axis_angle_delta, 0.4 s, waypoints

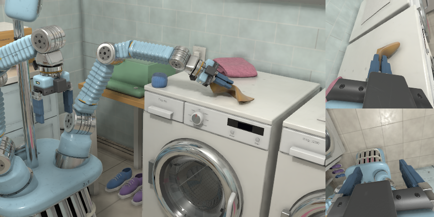R 425 -202 93, 0 0 -100, 0 -100 0, 94. L 645 477 67, 76 47 -44, -3 -65 -76, 8. Camera 1328 -876 545, -56 75 -37, 80 61 3

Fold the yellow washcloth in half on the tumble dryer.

right position: 0.0 0.0 0.0; rotation: 0.30 -0.95 -0.01 0.1
left position: -0.1 -5.2 -3.3; rotation: 1.00 0.00 0.10 8.2; gripper: 0.5
